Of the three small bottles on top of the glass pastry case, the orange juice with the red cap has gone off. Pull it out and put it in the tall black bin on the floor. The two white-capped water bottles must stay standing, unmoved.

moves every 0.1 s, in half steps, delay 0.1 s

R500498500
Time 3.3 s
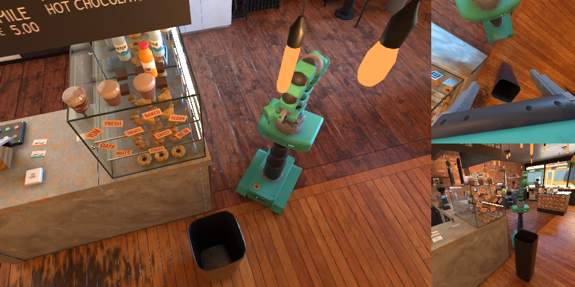C558 R577766438501600500586499449110e611707485

R500492500
R500478500e500482500
R500462502e500464500
R502456502e502456500
R502462500e502462500
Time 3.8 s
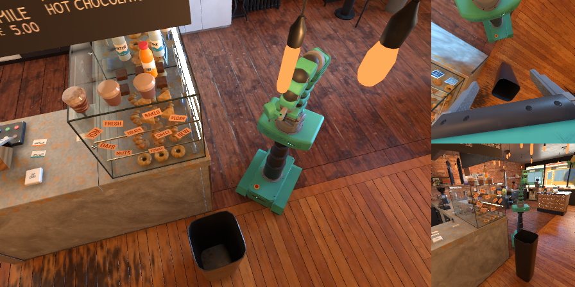C558 R576761438501600500586499449110e611703485

R500476500e500476500
hold
hold
hold
hold
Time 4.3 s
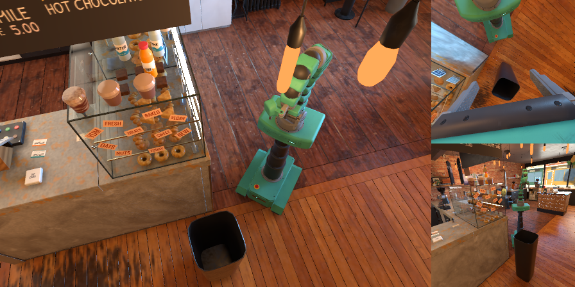C558 R576757438501600500586499449110e611698485

R486488508495504503500
R471478513488510508500
R456470521483514513500
R447464523481518515500
R438458530479520517500
R433454533476520520500
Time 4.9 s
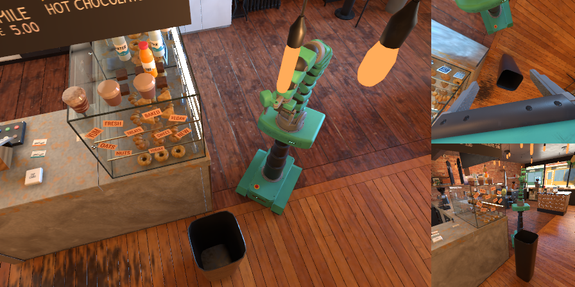C558 R568752442493599490581500441110e612696492

R431452533476520524500
R429454532477522525500
R427452532477522525500
R429450534477520525500
R428448538479520527500
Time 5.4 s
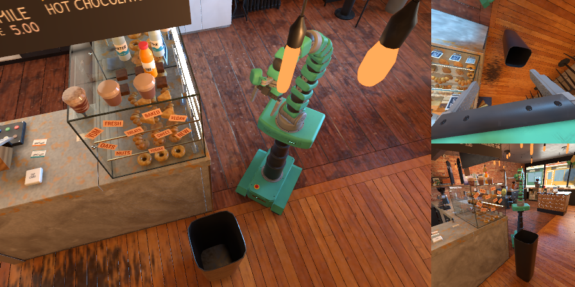C558 R549741450472592473568499427110e613695504

R426450538481522529500
R426452538483522528500
R426450540483520529500
R423448544482520531500
R425448544484520532500
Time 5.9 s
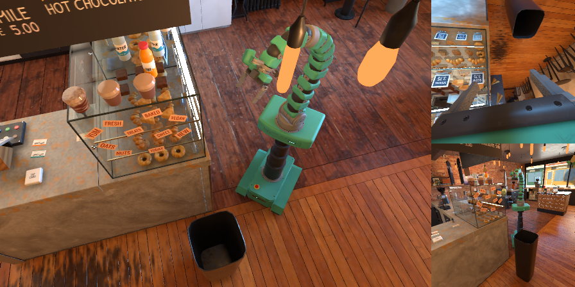C558 R530729460446577466553500415110e615696512

R425446546484520532500
R423446547484520532500
R424446550486520532500
R424446552488520534500
R424444554490520535500
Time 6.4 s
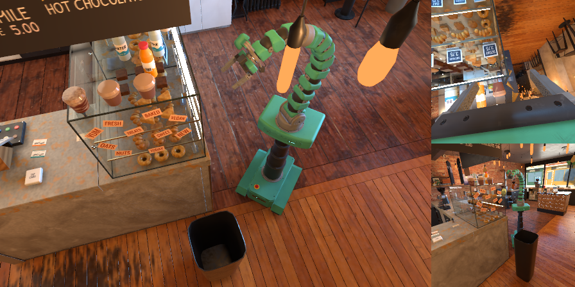C558 R509716472422554468538499407110e614697515

R425444556490520535500
R423444556492518535500
R423444556494518535500
R430448553494516534500
R440454544495514530500
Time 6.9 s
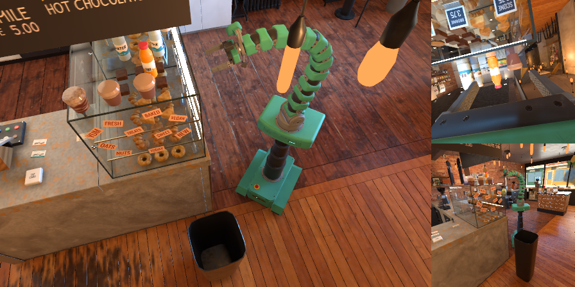C558 R489703486406527479522500402110e607698514

R455464535496510524500
R467474525497508518500
R486484512
hold
hold
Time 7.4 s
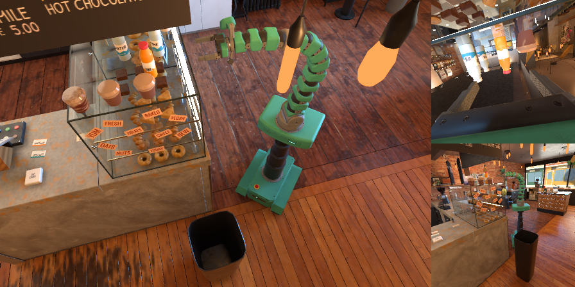C558 R477696494401510486514500401110e601700512

R500496502
hold
hold
R502494500
R500494500
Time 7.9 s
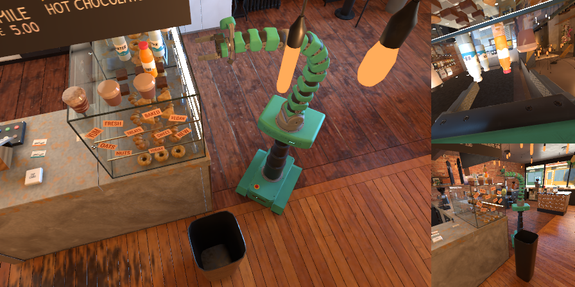C558 R477695495401509487513500401110e601700512

hold
hold
hold
R480500499500500498478
R456504494501500496500
R431508490501500496500
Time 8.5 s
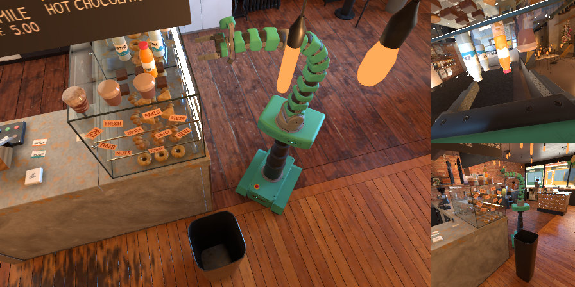C558 R476695494401509487513500401110e599700512

R419508488501500496500
R406508490
R400506489500500498500
R409502486
R421500488
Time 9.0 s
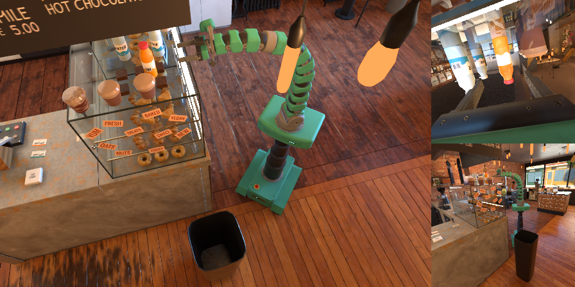C558 R454698492402515487514500401088e576701510

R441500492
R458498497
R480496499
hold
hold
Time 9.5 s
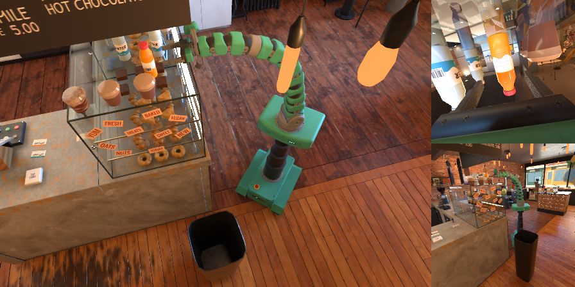C558 R439699489402515487514500401088e561705507

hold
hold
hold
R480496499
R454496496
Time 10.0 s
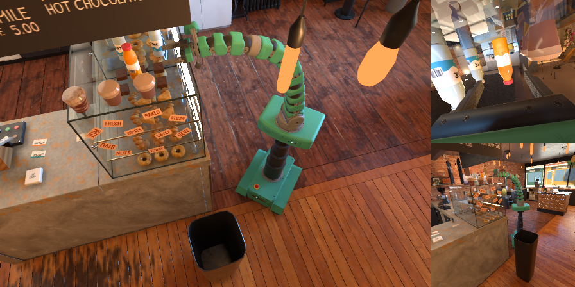C558 R439698489402514487513500401088e561705507

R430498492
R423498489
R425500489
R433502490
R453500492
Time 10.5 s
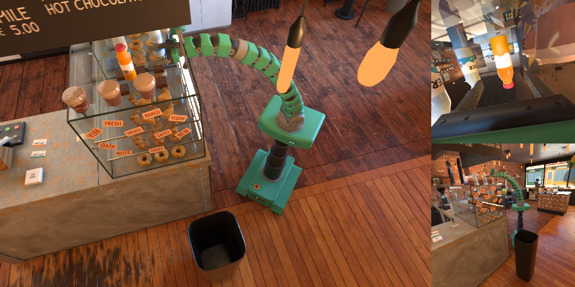C558 R423698488402515486514500401088e542713503

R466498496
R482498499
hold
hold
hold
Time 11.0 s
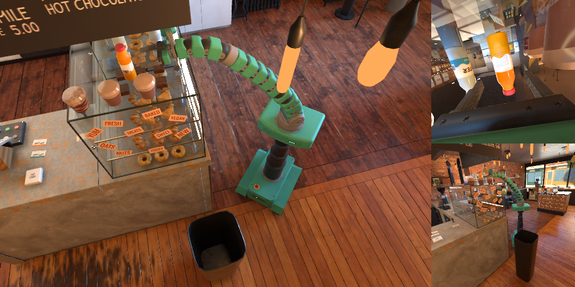C558 R415698486402514487513500401088e531720501

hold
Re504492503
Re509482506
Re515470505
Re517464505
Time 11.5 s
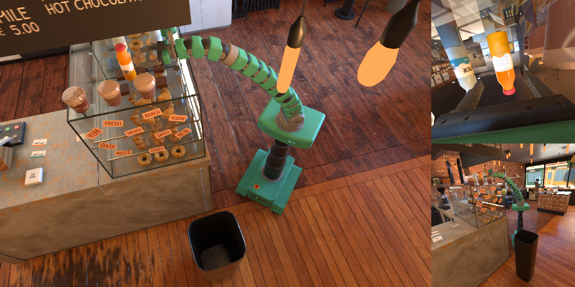C558 R415698486402513487513500401088e532718501

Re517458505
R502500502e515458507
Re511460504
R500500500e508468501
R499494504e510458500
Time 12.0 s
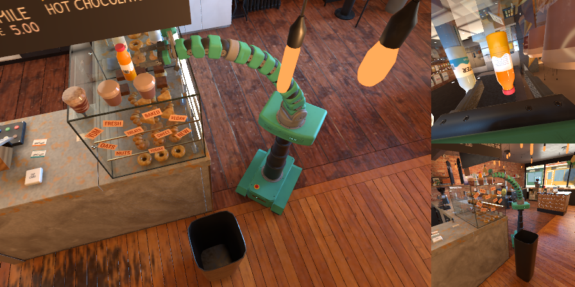C558 R415699486402513486514500401088e536709503

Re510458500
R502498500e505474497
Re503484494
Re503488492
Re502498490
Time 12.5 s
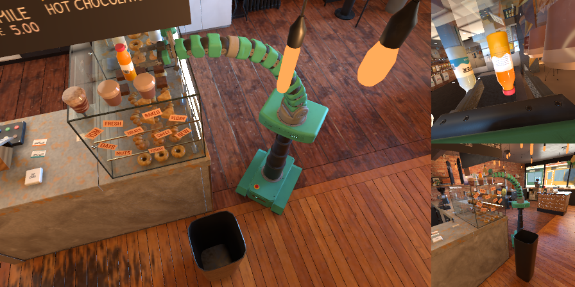C558 R415698486402513487513500401088e537702504

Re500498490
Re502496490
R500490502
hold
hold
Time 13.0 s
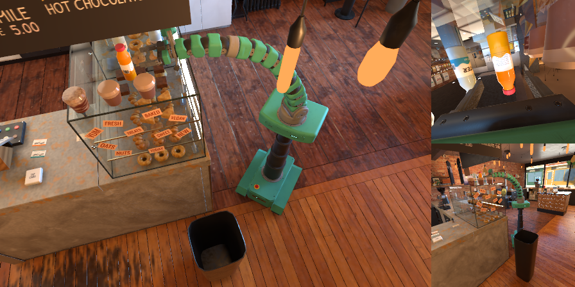C558 R415698486402514487513500401088e537702504

R494494501499496504500
R477488502499492508500
R459488503498488510500
R449488501498488510500e439554491
R445488501498490512500e429556486
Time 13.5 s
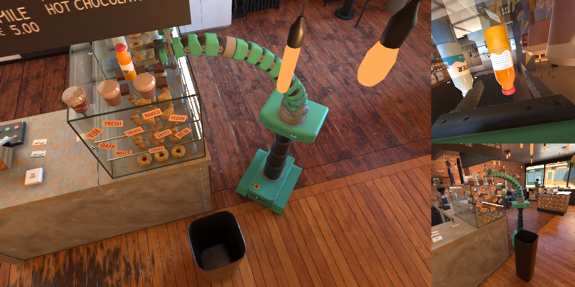C558 R410696486402510481519500402088e531707505

R450490497498494510500e430560480
R458494495499496506500e434560480
R467494492e437560489
R472488495499500506500e449542503
R479490492e469516517
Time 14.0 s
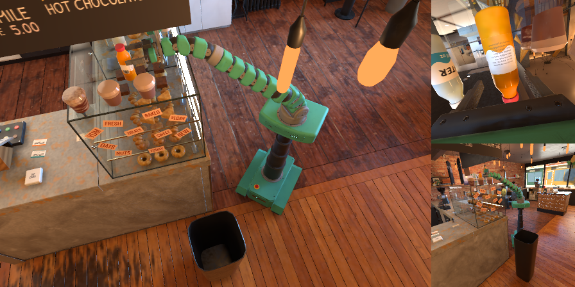C558 R398694485403505475525500403088e513723500

R487494496e477510526
R487504502498498500500e483512526
R494506501e489510514
hold
hold
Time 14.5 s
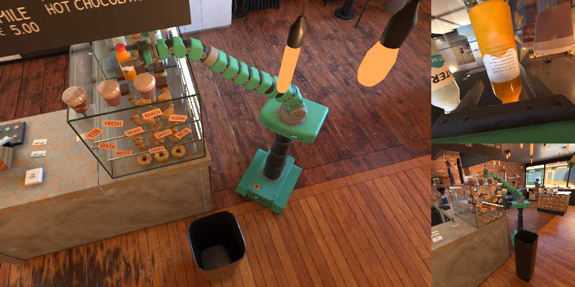C558 R394695484403504475525500403088e508726505

hold
hold
hold
R500498500
R500500500
hold
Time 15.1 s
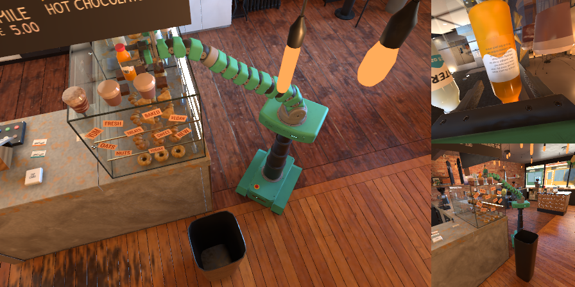C558 R394695484403503475525500403088e507726505

hold
hold
R500496500500500500460
R502496500500500500460
R500498502500500500460
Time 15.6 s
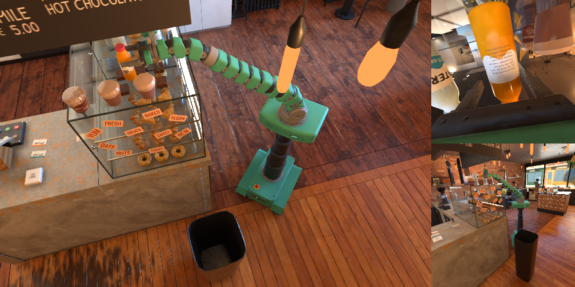C558 R394695484403503475525500403088e508725505

R504494503500500500460
R500496502500500500490
R502496500500500500490
R502496500500498500490
R510490504
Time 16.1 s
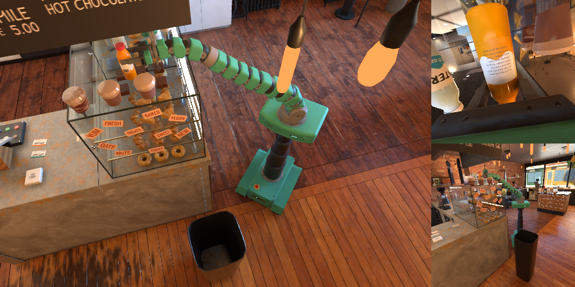C558 R394695484403504475525500403055e508725505

R517484507
R532478512500502502500
R542478513
R550480515500502498500
R562482519500502498500
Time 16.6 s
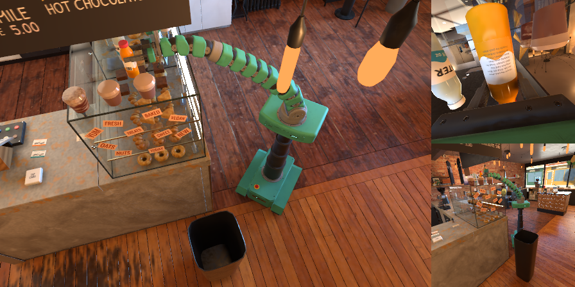C558 R399693485403502475525500403055e518715507

R571484522500502498500
R581484522
R589484524501502496500
R597486527
R602486530502502498500
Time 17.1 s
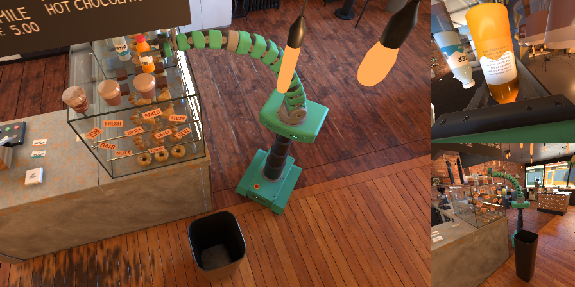C558 R418691490403503476524499403055e541699511

R601490528
R599490525501502496500
R599490525
R601492526
R601492526501500496500
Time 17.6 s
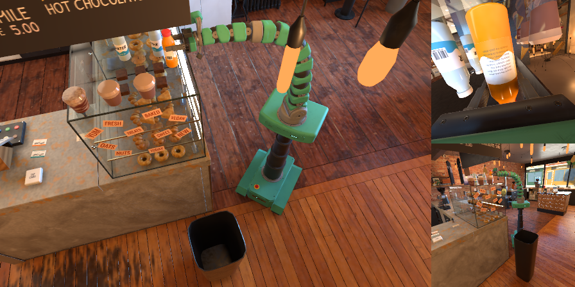C558 R446690497403504477523500403055e569690520

R601490524
R594490520503500496500
R586492519
R570490516
R553494511
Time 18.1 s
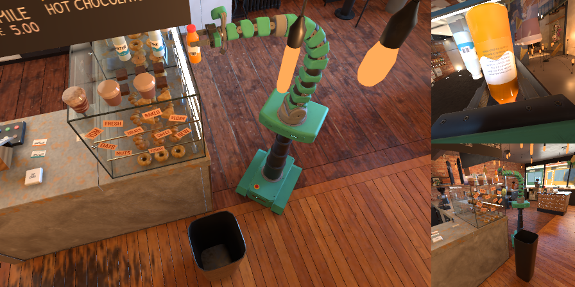C558 R472689502403506477523500403055e595687526

R531494507
hold
hold
R498496502
hold
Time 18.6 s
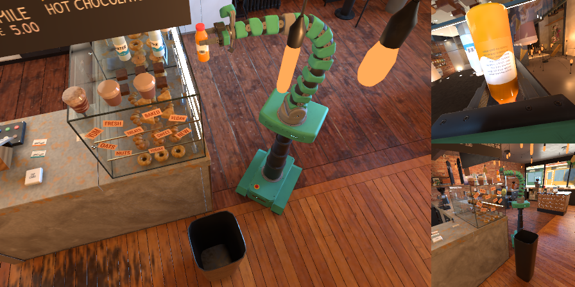C558 R479689504403507477523500403055e602687527

hold
R511508484501498496500
R523522463501496494500
R534536443501494492500
R538548432502490488500
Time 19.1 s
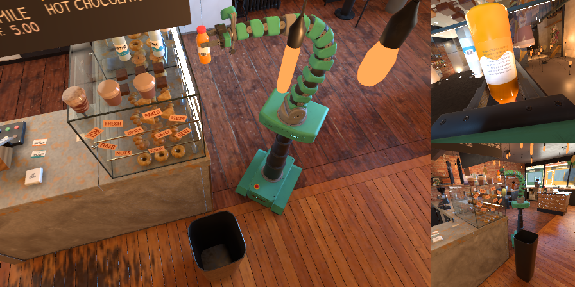C558 R481691501403509476524500403055e604687525

R542556422504488487500
R541562418505488485500
R537568413505486485500
R533568412505484485500
R531568414505484485500
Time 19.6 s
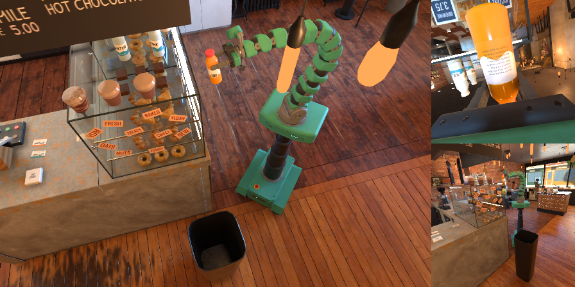C558 R492708480408521468533500405055e611689516

R528572411507484485500
R526574411506484487500
R523572413506486487500
R519572414506486487500
R516574409506484487500
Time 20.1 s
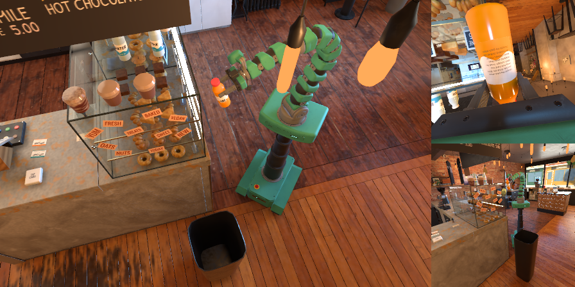C558 R499728458416534458544500410055e608691508

R511574413506484489500
R511572415506486489500
R508574416506486489500
R504578416506486489500
R502576417506488489500
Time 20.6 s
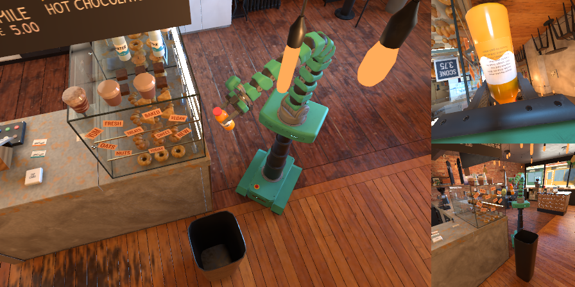C558 R502749435425545451555500417055e598695496

R500576417508488489500
R498576416508488489500
R496574418506488491500
R494574418506488491500
R492576419508490491500
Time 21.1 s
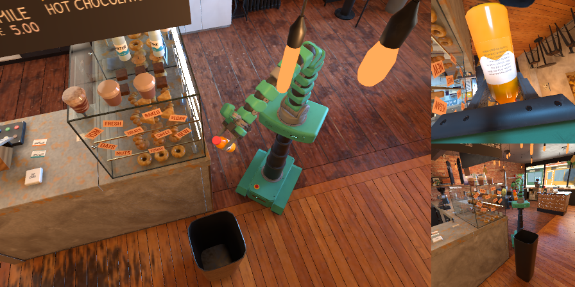C558 R501770412436556447563500423055e584702479

R492576419508490491500
R491574421508490491500
R487572423505490493500
R489576423507492493500
R489576425507492493500
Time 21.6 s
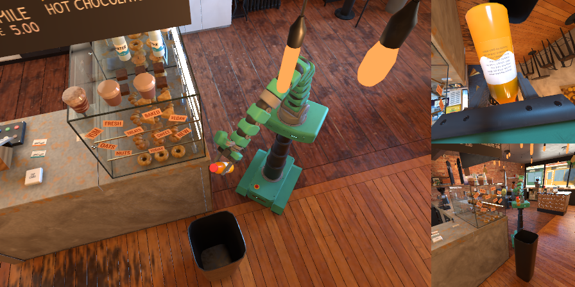C558 R498792391445565447570500428055e571713458

R489574421505490493500
R486576427506492491500
R486574427507492493500
R488576427507492493500
R486576429505492493500
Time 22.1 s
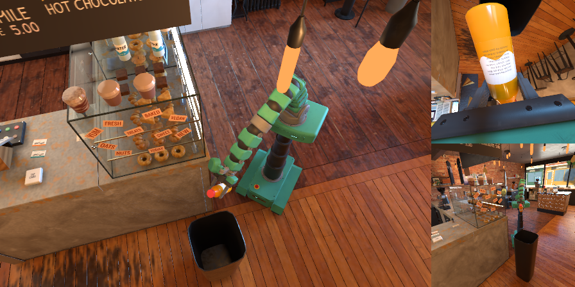C558 R495814370454573450575501433055e561730437

R486576429505492493500
R488580429505492495500
R491582434505494493500
R491578437503494492500
R490584439503494494500e446592462
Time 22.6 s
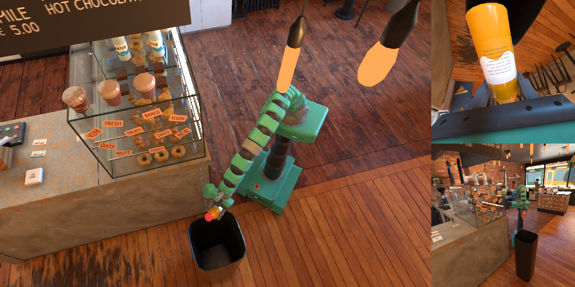C558 R492837351462580454578501437055e550754423

R488588443503494494500e455592456
R490594452505496495500e465598453
R489598458505498497500e477606455
R492600466504498499500e486610461
R493598472504498499500e496612465
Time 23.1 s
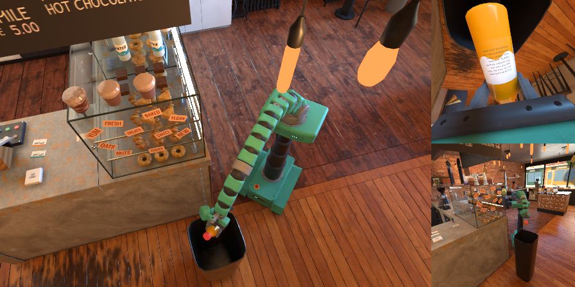C558 R489863336469585456581499441055e539781412

R491590480
R494582489502500500500
R494562497e504584490
R494542499500500500500
R498518502
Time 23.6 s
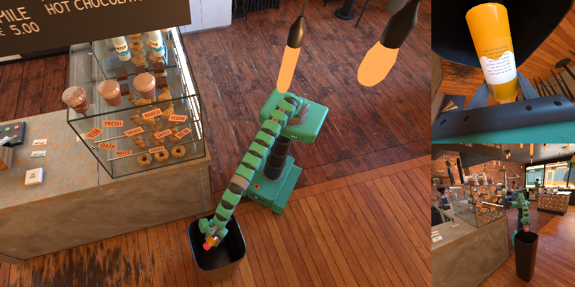C558 R488887331471587459582500443055e538810406

R499504506
hold
hold
hold
hold
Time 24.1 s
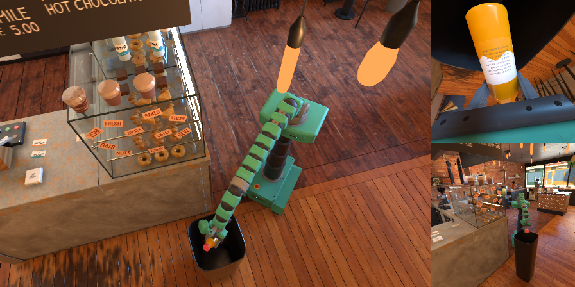C558 R487891331471586459582500443055e539814406

hold
R502492502
hold
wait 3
R501500504
R501512504e500516498
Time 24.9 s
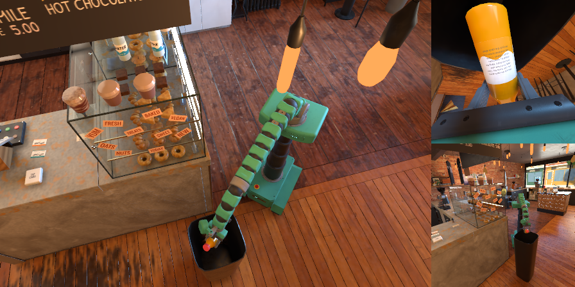C558 R487890331471586459582500443055e539813406

R502522502e500530498
R502528500e500538498
R500526502e500534498
R500524502e498530500
R502524500e498532500
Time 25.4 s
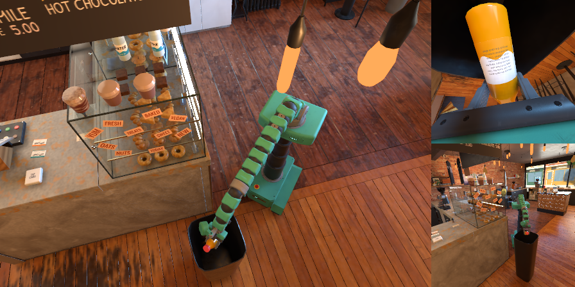C558 R487899331471586459582500443055e539822406

R502528500e500534498
R500534502e500540498
R499536504e498542500
R504532503e500536498
R504522501e500526498
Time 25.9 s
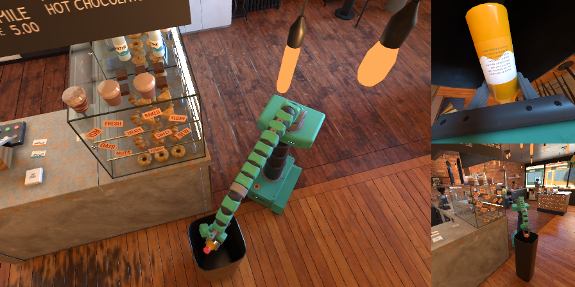C558 R487910331471586459582500443055e539832406

R502528502e498534500
R502536502e498544502
R500538502e500542500
R500530502e500536498
R502532502e500538500
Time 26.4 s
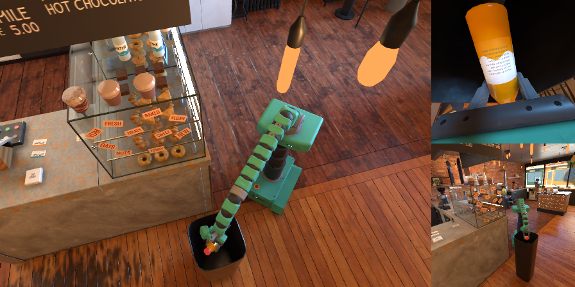C558 R487919331471586459582500443055e539842406

R502534502e500540500
R502530502e500534498
R502524502e498530498
R502530500e500538500
R502528502e498536498
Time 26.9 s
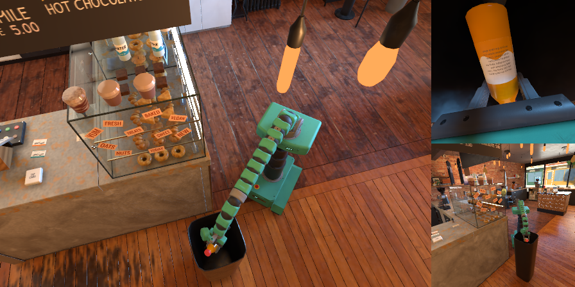C558 R487929331471586459582500443055e539852406

R500530502e500534500
R502530502e498538498
R502536502e500540500
R502530502e498534500
R502526502e498532500
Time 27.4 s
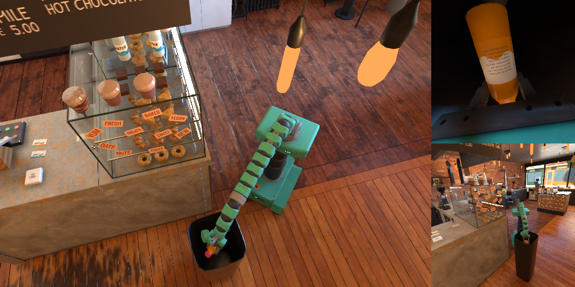C558 R487940331471586459582500443055e539862406

R502530502e500536498
R500528502e500532498
R500516502e498522498
R502506502
R504496503
